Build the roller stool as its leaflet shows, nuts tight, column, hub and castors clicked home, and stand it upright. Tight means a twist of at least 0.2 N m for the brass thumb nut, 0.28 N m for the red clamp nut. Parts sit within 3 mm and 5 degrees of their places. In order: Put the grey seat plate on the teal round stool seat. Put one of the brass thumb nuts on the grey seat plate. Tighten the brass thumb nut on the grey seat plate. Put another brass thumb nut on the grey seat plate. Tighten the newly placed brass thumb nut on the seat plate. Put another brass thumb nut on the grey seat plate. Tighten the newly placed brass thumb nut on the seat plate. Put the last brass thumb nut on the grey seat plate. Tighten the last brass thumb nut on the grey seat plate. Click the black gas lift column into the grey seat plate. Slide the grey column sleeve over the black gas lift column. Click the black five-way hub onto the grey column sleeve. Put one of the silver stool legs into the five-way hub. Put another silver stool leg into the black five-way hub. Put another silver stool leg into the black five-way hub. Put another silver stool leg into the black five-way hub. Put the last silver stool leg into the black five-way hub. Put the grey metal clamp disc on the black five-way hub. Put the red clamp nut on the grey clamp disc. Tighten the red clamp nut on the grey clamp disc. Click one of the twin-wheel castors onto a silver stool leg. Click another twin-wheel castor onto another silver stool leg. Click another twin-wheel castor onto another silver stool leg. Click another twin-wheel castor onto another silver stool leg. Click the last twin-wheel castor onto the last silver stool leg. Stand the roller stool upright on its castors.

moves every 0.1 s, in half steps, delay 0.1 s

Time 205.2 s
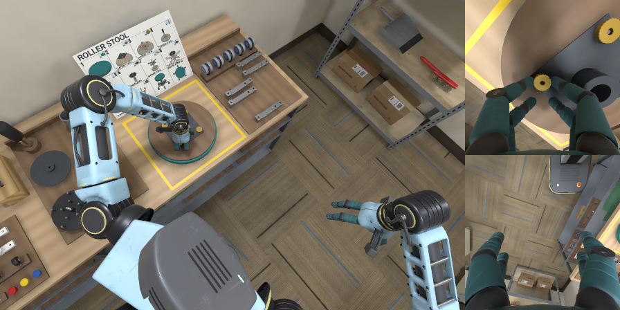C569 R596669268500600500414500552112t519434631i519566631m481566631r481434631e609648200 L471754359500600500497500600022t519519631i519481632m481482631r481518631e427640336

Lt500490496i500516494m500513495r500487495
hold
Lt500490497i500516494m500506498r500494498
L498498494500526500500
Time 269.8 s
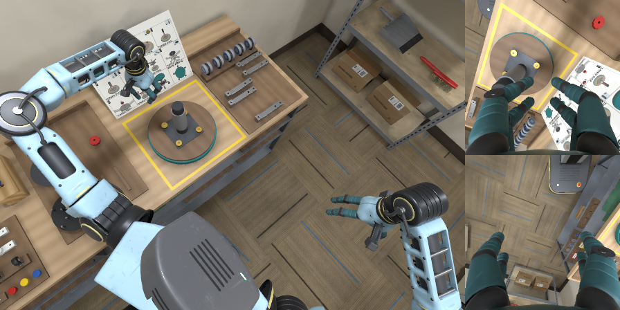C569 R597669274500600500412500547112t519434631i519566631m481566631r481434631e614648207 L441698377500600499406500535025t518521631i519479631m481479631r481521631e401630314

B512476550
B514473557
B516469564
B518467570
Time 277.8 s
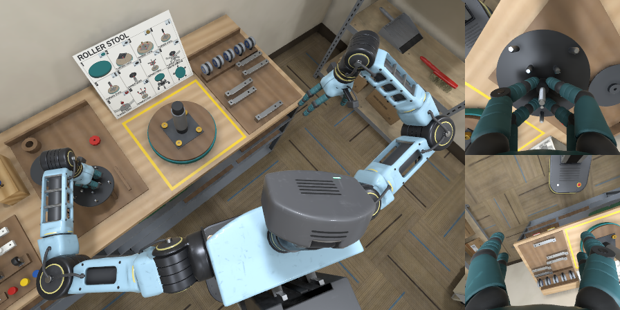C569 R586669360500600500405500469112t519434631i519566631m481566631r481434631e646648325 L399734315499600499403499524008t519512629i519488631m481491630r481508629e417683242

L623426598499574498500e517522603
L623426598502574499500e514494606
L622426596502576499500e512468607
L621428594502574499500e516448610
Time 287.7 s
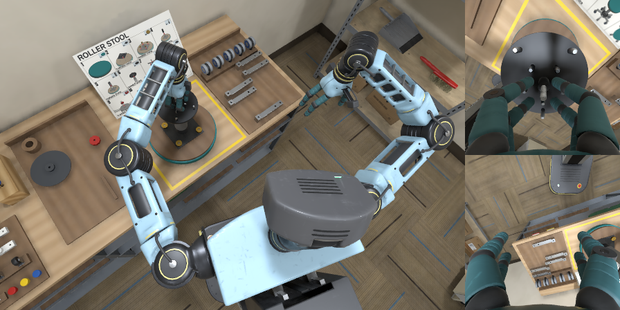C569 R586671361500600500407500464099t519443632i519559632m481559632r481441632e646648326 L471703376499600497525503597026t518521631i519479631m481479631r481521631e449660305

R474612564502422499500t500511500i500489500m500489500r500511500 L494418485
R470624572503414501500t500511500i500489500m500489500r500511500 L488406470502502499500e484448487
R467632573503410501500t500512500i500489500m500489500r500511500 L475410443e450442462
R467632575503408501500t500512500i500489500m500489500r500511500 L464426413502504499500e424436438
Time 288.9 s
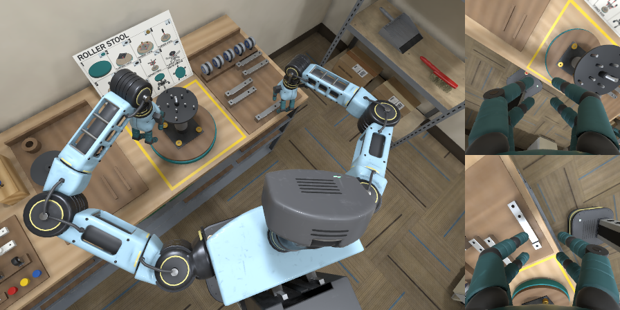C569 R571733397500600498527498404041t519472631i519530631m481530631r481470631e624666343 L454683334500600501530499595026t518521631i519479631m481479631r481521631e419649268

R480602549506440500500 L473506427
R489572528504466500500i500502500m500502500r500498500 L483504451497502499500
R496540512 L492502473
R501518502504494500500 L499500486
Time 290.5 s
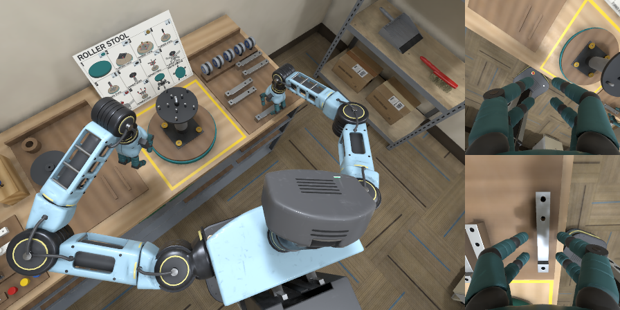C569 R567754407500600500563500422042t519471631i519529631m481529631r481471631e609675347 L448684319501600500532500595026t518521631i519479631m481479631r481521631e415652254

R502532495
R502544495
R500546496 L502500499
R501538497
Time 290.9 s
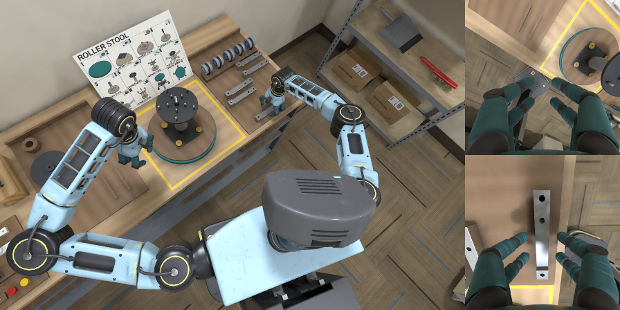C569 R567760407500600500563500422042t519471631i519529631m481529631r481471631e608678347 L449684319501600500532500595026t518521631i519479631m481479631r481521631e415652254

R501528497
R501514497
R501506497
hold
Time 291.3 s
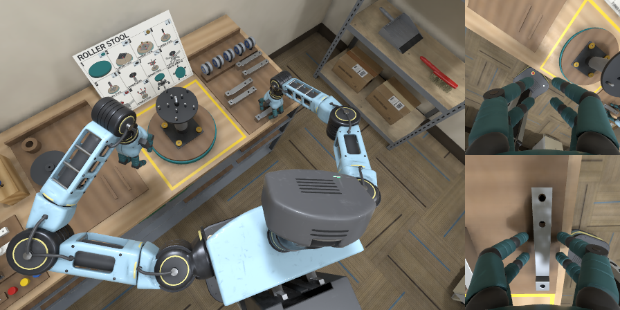C569 R567763407500600500563500422042t519471631i519529631m481529631r481471631e606680346 L449684319501600500532500595026t518521631i519479631m481479631r481521631e415652254

Rt500505500i500494500m500494500r500506500
Rt500511500i500488500m500488500r500512500
Rt500512500i500488500m500488500r500512500
Rt500512500i500488500m500488500r500512500
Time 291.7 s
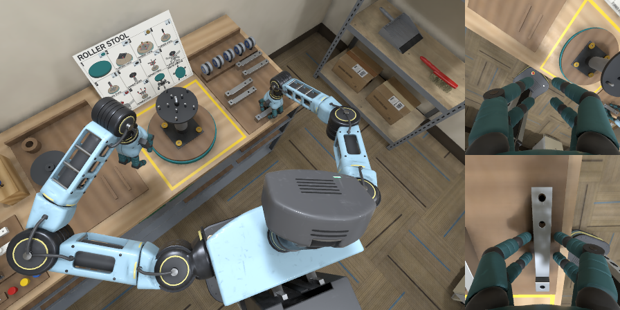C569 R567764407500600500563500422024t519480631i519521631m481521631r481479631e606680346 L449684319501600500532500595026t518521631i519479631m481479631r481521631e415652254

Rt500502499i500497499m500497499r500503499
Rt500508496i500486494m500487494r500513494
Rt500516492i500474487m500475487r500525487
Rt500520490i500469483m500469483r500531483
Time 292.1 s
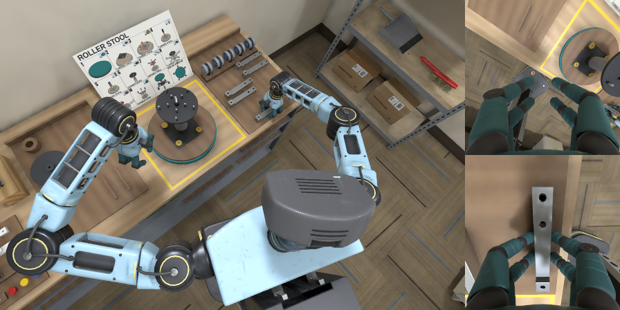C569 R567764407500600500563500422018t519483630i519518630m481517630r481483630e606680346 L449685319501600500532500595026t518521631i519479631m481479631r481521631e415652254

Rt500519491m500470484r500529484
Rr500529485
Rt500518492
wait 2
R499474496500502500500
R493444494500506500500e515468505
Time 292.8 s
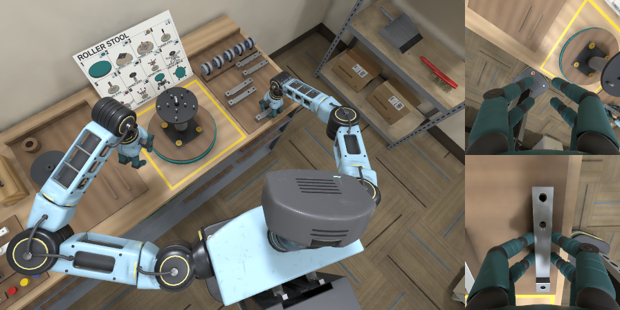C569 R567764407500600500563500422018t519484630i519517630m481517630r481483630e606680346 L449684319501600500532500595026t518521631i519479631m481479631r481521631e415652254

R476404488501516502500
R458374480501526502500
R445354475498536501500
R440344472498540501500
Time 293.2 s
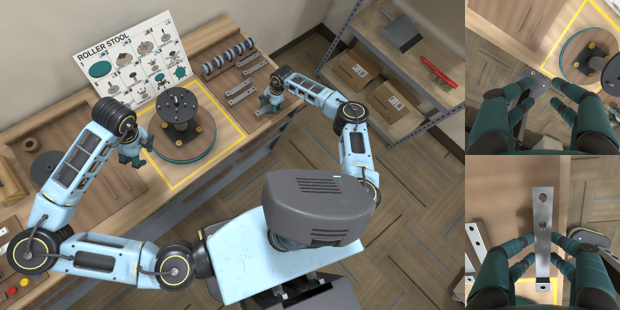C569 R564751405500600501557501418017t519484630i519517630m481517630r481483630e610673347 L449684319501600500532500595026t518521631i519479631m481479631r481521631e415652254

R435340472498542501500
R434340470498542501500
R434340470497542499500
R434340470497540499500
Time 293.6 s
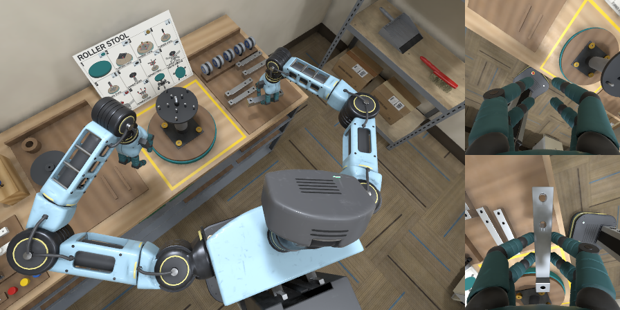C569 R552722400499600501533501406017t519484630i519517630m481517630r481483630e609660349 L449685319501600500532500595026t518521631i519479631m481479631r481521631e415652254

R434342470498540501500
R437348471498540501500
R444364473500534500500
R454386477500530500500 L503498497
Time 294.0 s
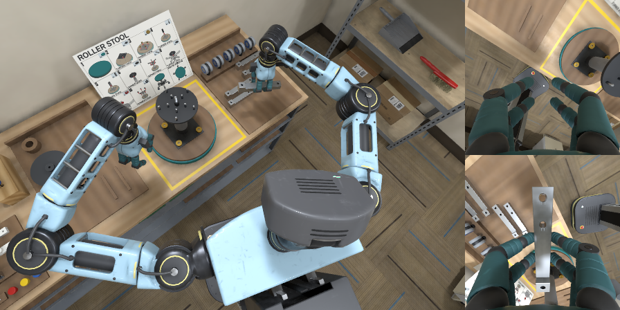C569 R541696396500600501510501401017t519484630i519517630m481517630r481483630e601650349 L449685319501600500532500595026t518521631i519479631m481479631r481521631e415652254

R467416483500522500500
R478444487498514501500
hold
R498486494
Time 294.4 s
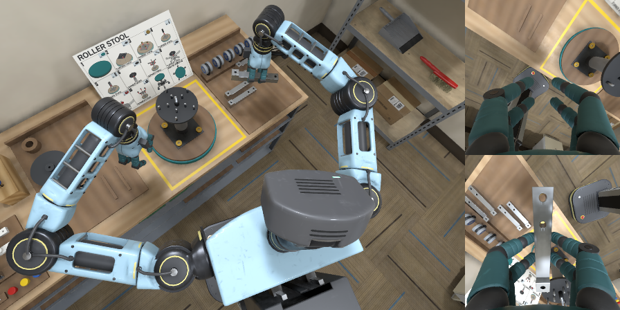C569 R536683393500600500498500400017t519484630i519517630m481517630r481483630e596645348 L449684319501600500532500595026t518521631i519479631m481479631r481521631e415652254

R501494497
hold
hold
B500500501
B501498506
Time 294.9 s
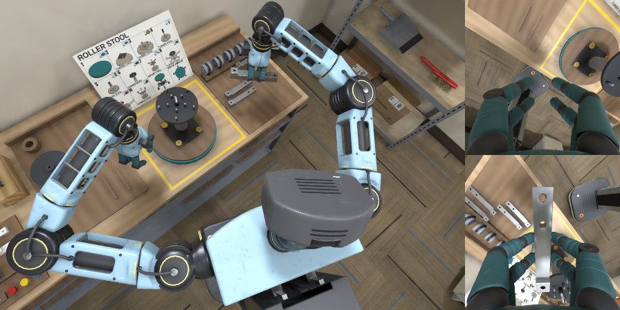C569 R535682393500600500498500400017t519484630i519517630m481517630r481483630e595645348 L449684319501600500532500595026t518521631i519479631m481479631r481521631e415652254

B503496517
B505493529
B507490541
B509488551
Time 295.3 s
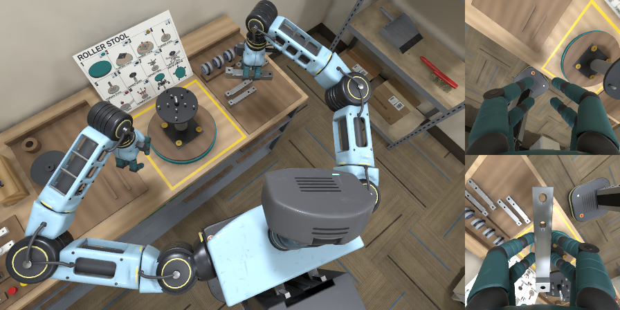C569 R527682394500600500504500400017t519484630i519517630m481517630r481483630e589645355 L446684315501600500526500597026t518521631i519479631m481479631r481521631e417652246

B511486560
B512484566
B513483571
B513482575
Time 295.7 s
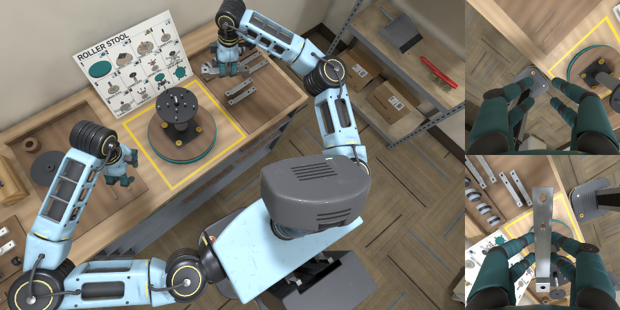C569 R507682396500600500520500402017t519484630i519517630m481517630r481483630e576645365 L440684304501600500510500600026t518521631i519479631m481479631r481521631e421652233

B513482576
B513482575
B513483572
B512484567
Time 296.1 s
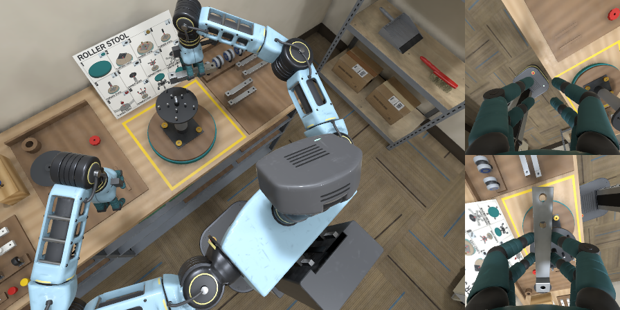C569 R476682391500600500545500411017t519484630i519517630m481517630r481483630e547645380 L434684285501600500484500599026t518521631i519479631m481479631r481521631e436652209

B511486559
B509488551
B507490541
B505493529
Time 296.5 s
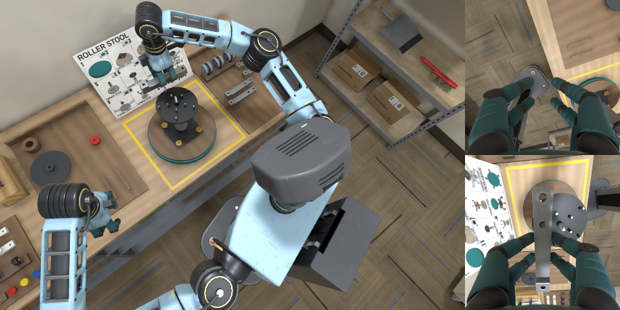C569 R456682383500600500559500420017t519484630i519517630m481517630r481483630e530645385 L433684272501600501467500594026t518521631i519479631m481479631r481521631e447652198

B503496517
hold
hold
hold
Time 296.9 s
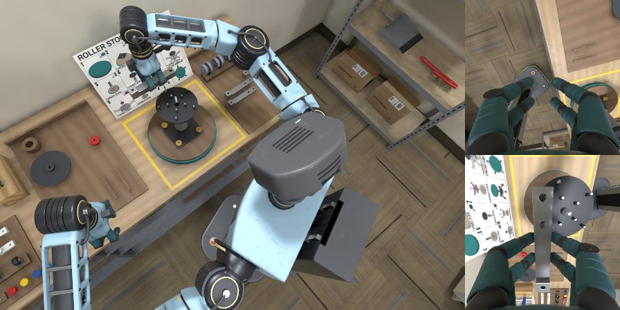C569 R451682381500600500563500422017t519484630i519517630m481517630r481483630e526645385 L433684268501600501463500593026t518521631i519479631m481479631r481521631e450652196

hold
hold
R496510484500510500500
R487526467500520500500
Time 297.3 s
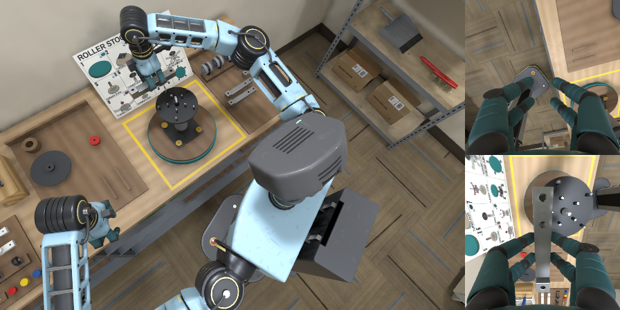C569 R451683380500600500562500421017t519484630i519517630m481517630r481483630e526645385 L433684268501600501463500593026t518521631i519479631m481479631r481521631e450652197

R472552440500538500500
R463570422500550500500
R468570431500544500500
R482558455501528502500
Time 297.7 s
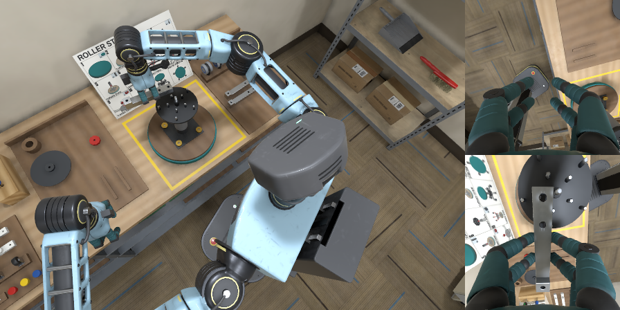C569 R446691371500600500544500410017t519484630i519517630m481517630r481483630e522648382 L433684268501600501463500593026t518521631i519479631m481479631r481521631e450652197

R495536481
hold
Rt500517493i500469483
hold
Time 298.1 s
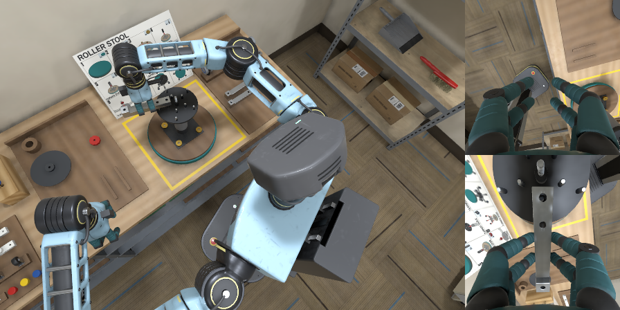C569 R445697367500600500536500407017t519484630i519517630m481517630r481483630e520651381 L433684268501600501463500593026t518521631i519479631m481479631r481521631e450652197

hold
hold
hold
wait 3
R504498500
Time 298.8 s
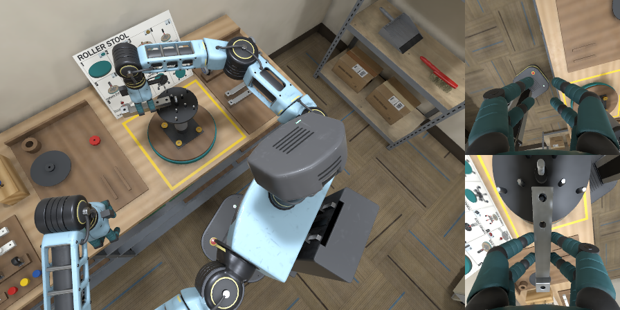C569 R445697367499600500537500407018t519484630i519517630m481517630r481483630e520651381 L433684268501600501463500593026t518521631i519479631m481479631r481521631e450652197

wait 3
R504502499497500499500
R502506499497498497500
R501510497494496496500
R501512497
R503512497
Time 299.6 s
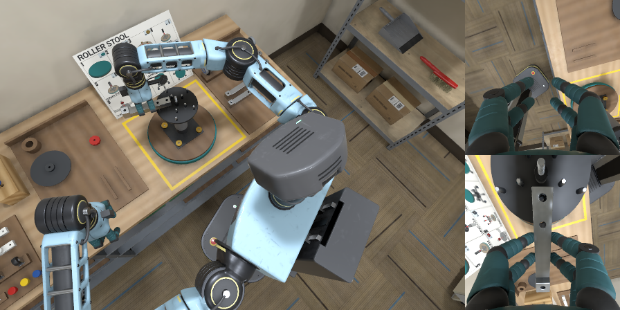C569 R444699367501600498538498407018t519483630i519517630m481517630r481483630e519652380 L433684268501600501463500593026t518521631i519479631m481479631r481521631e450652197

R504512499
R504514500
R503498501
hold
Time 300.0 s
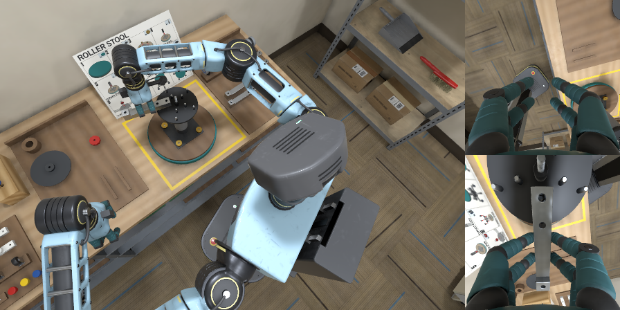C569 R444700367502600498538497408017t519483630i519517630m481517630r481483630e519652380 L433684268501600501463500593026t518521631i519479631m481479631r481521631e450652197

hold
hold
hold
hold
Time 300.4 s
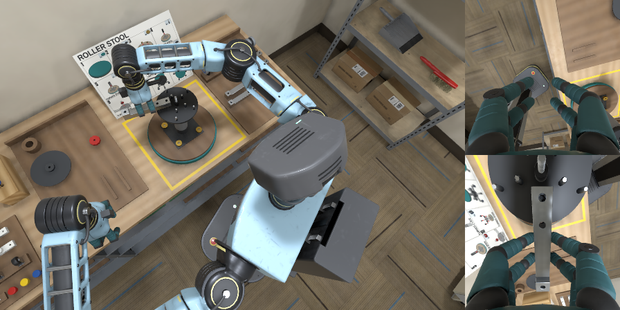C569 R444699367502600498538497408017t519483630i519517630m481517630r481483630e519652380 L433684268501600501463500593026t518521631i519479631m481479631r481521631e450652197

R504494500
R504492500
hold
R504494499
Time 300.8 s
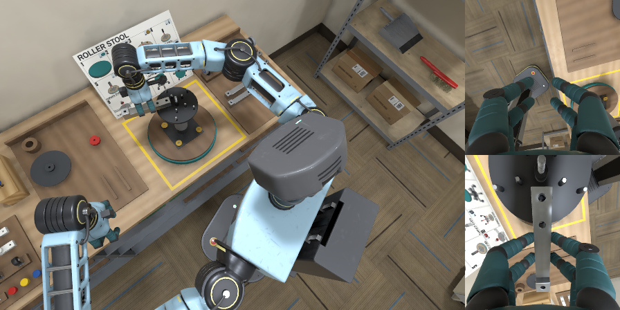C569 R444699367502600497538497408017t519483630i519517630m481517630r481483630e519652380 L433684268501600501463500593026t518521631i519479631m481479631r481521631e450652197

hold
hold
hold
R503498501
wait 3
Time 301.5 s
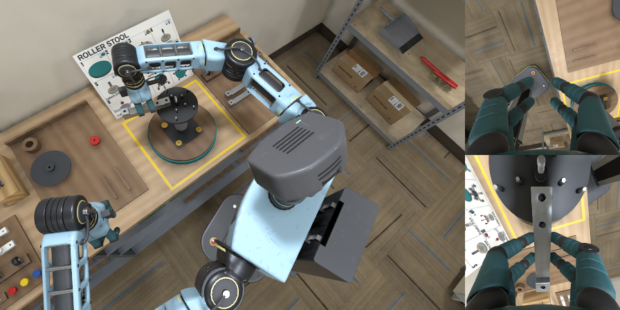C569 R444699367502600497538497408017t519483630i519517630m481517630r481483630e519652380 L433684268501600501463500593026t518521631i519479631m481479631r481521631e450652197

R504500500
R504504500
R504508500
R502512499
R502514499
R502516499501500502500
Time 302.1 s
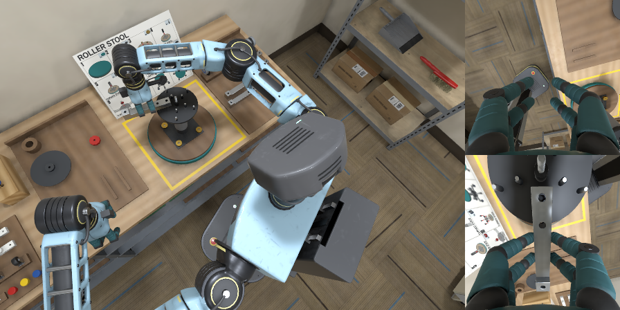C569 R444700367502600498538497408017t519483630i519517630m481517630r481483630e519652380 L433684268501600501463500593026t518521631i519479631m481479631r481521631e450652197

R503496501500500500500
hold
hold
hold
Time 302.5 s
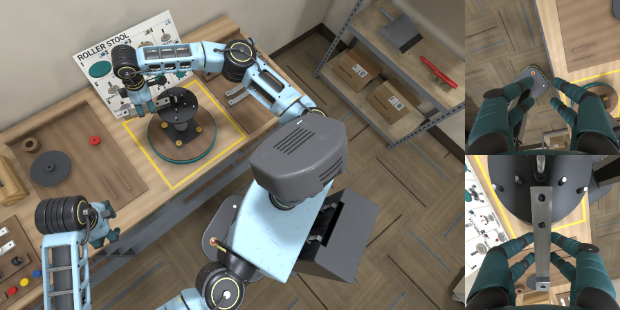C569 R444700367503600498538497408017t519483630i519517630m481517630r481483630e519652380 L433685268501600501463500593026t518521631i519479631m481479631r481521631e449652197

R504498500499500503500
hold
hold
R504502499
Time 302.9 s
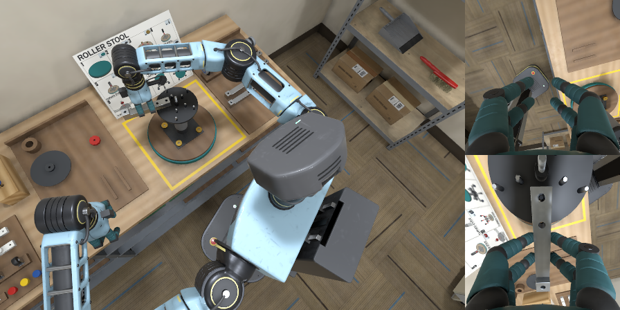C569 R444700367502600498538497408017t519483630i519517630m481517630r481483630e519652380 L433684268501600501463500593026t518521631i519479631m481479631r481521631e450652197

R504504499
R504506499
R504506499
hold
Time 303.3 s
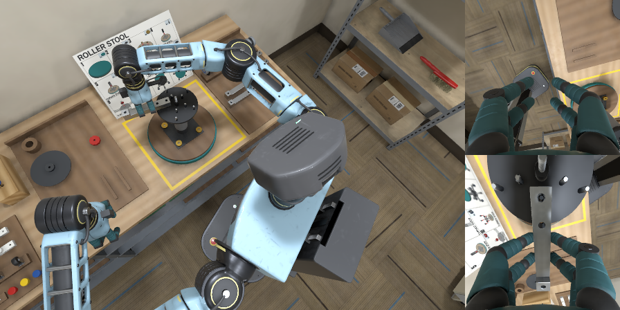C569 R444700367502600498538497408017t519483630i519516630m481517630r481483630e519652380 L433684268501600501463500593026t518521631i519479631m481479631r481521631e450652197

hold
R504502499
hold
R502504499
hold
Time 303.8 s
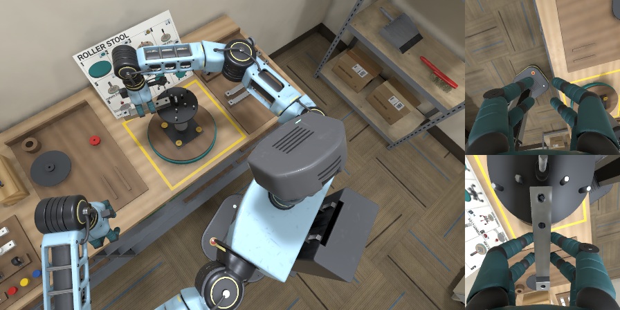C569 R444701367502600498538497408017t518483630i519516630m481517630r481483630e519653380 L433684268501600501463500593026t518521631i519479631m481479631r481521631e450652197

R504504499
R504504500
R503506501
R503506501500500500500
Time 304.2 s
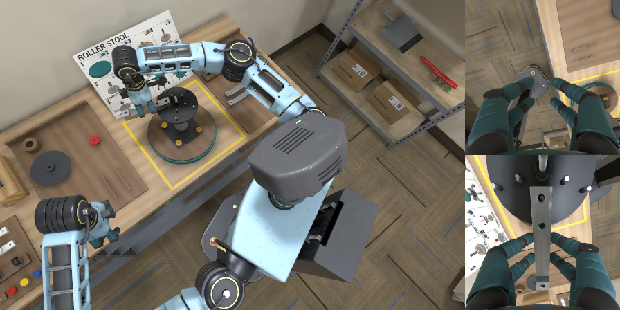C569 R444701367502600498538497408017t519483630i519516630m481517630r481483630e519653380 L433684268501600501463500593026t518521631i519479631m481479631r481521631e450652197

R502506499501500497500
R502506499503500492500
R502506499504500490500
R503506501506500487500
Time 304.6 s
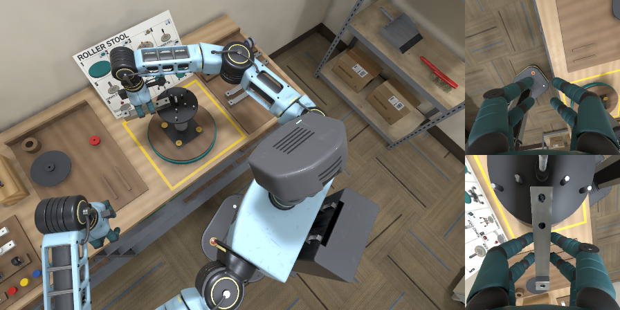C569 R444702367506600499538497408017t519483630i519516630m481516630r481483630e517653378 L433684268501600501463500593026t518521631i519479631m481479631r481521631e450652197

R503506501506500487500
R503504501504502488500
R503504501501502491500
R504502500499502496500
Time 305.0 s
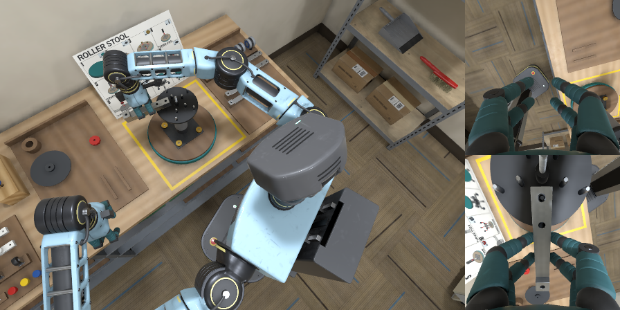C569 R444703367515599502537496407017t519483630i519516630m481516630r481483630e513653372 L433684268501600501463500593026t518521631i519479631m481479631r481521631e450652197

R505502502497502499500
R505504502496500500500i500471484m500471483
hold
R504506500
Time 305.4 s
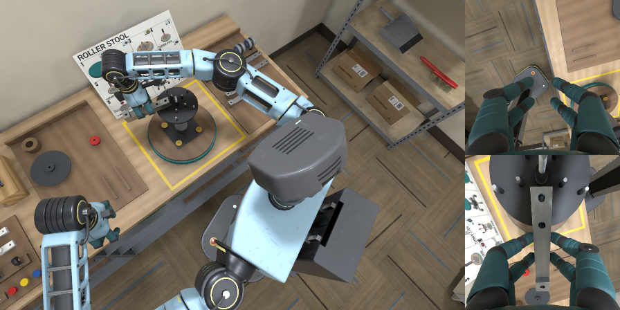C569 R444703367516599500537494407017t519483630i519516630m481516630r481483630e512653372 L433684268501600501463500593026t518521631i519479631m481479631r481521631e450652197

hold
R504508500
hold
R505506502
R505504502501498502500
R503498501500500500500
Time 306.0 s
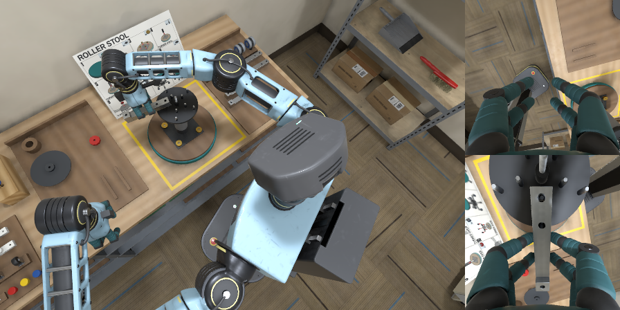C569 R444703367516599500537494407017t519483630i519516630m481516630r481483630e512653372 L433684268501600501463500593026t518521631i519479631m481479631r481521631e449652197

hold
hold
hold
R504500500
R504502500499500503500
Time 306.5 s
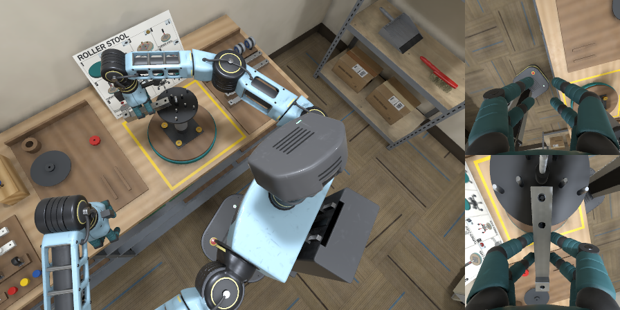C569 R444703367516599500537494407017t519483630i519516630m481516630r481483630e512653371 L433684268501600501463500593026t518521631i519479631m481479631r481521631e450652197

R504504500500500504500
R504506500499500509500
R504512500499500513500
R505516502498498516500
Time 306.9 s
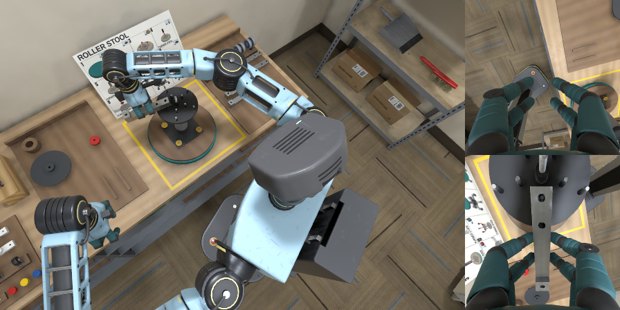C569 R444703367514599500537495407017t519483630i519516630m481516630r481483630e513653373 L433684268501600501463500593026t518521631i519479631m481479631r481521631e450652197

R503498501499500496500
Rt500517494i500472486r500530484
hold
R503498501500500500500
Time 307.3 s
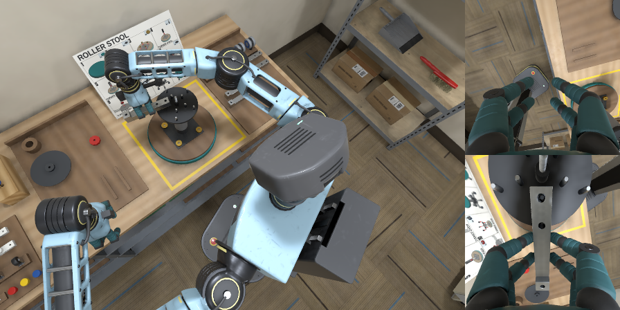C569 R444703367514599500537495407018t519483630i519516629m481516630r481483630e513653373 L433685268501600501463500593026t518521631i519479631m481479631r481521631e449652197

hold
hold
R504498500
R504494500
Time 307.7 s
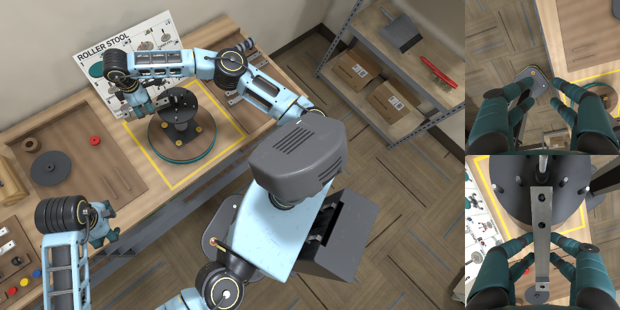C569 R444703367514599500537495407018t519483630i519516630m481516630r481483630e513653373 L433684268501600501463500593026t518521631i519479631m481479631r481521631e450652197

R504486500
R504480500
R504476500t500518493i500472485m500471484
R504478499
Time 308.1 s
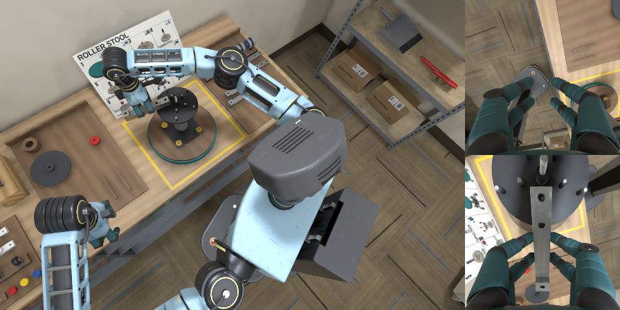C569 R444701367513599500537495407018t519482630i519516630m481516630r481483630e513652373 L433684268501600501463500593026t518521631i519479631m481479631r481521631e450652197

R504482499
R504488500
hold
hold
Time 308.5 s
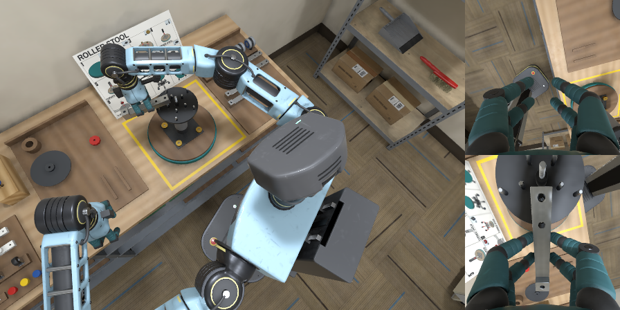C569 R444698367514599500537495407018t519482630i519516630m481516630r481483630e513651372 L433684268501600501463500593026t518521631i519479631m481479631r481521631e450652197

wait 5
R504496499499500503500
R504496500498500507500
R504496500499502513500
R507494502500502517500
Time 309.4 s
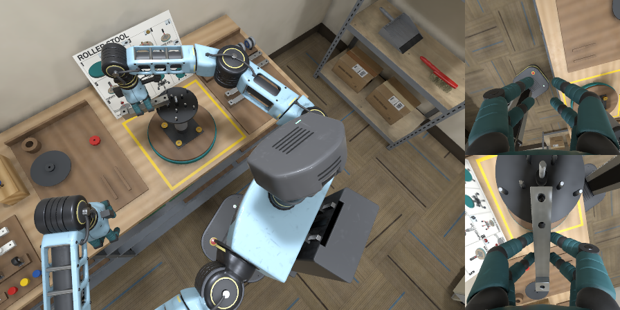C569 R444698367511599500537495407018t519482630i519516630m481516630r481483630e514651373 L433684268501600501463500593026t518521631i519479631m481479631r481521631e450652197

R507494502499504520500
R509494501499502520500
R506494500500502515500
hold
